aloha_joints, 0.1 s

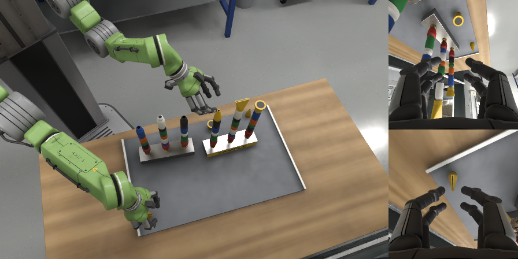R joints -12 47 21 21 158 92 34, 707 -38 88, 16 13 -98, -64 77 0, 30, tips 19 -23 147, 18 23 147, -18 23 147, -18 -23 146. L joints 6 -11 59 76 18 -107 -33, 600 326 216, 52 34 -78, -55 83 0, 46, tips 18 31 146, 18 -31 146, -18 -31 147, -18 31 147. Torso joints 760. Base. Camera 912 -56 992, -32 31 -89, 69 73 1
[0.106, -0.200, 1.029, 1.333, 0.306, -1.875, -0.576, 0.36, 0.018, 0.031, 0.146, 0.018, -0.031, 0.146, -0.018, -0.031, 0.147, -0.018, 0.031, 0.147, -0.211, 0.818, 0.362, 0.363, 2.760, 1.614, 0.589, 0.24, 0.019, -0.023, 0.147, 0.018, 0.023, 0.147, -0.018, 0.023, 0.147, -0.018, -0.023, 0.146, 0.760, 0.000, 0.000, 0.000]

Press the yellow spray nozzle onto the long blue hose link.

[0.151, -0.218, 0.918, 1.339, 0.255, -1.662, -0.711, 0.36, 0.018, 0.031, 0.146, 0.018, -0.030, 0.146, -0.018, -0.031, 0.147, -0.018, 0.030, 0.147, -0.211, 0.819, 0.361, 0.363, 2.760, 1.613, 0.589, 0.24, 0.019, -0.023, 0.147, 0.018, 0.023, 0.146, -0.018, 0.023, 0.147, -0.018, -0.023, 0.146, 0.760, 0.000, 0.000, 0.000]
